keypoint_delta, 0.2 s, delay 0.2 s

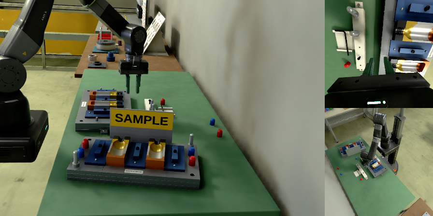R -92 465 1338, 0 100 0, -96 0 -28, 28. Base. Camera 1412, 2 37 93, 100 -6 0

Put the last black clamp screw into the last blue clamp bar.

R562522523487501523514501480 B500500500
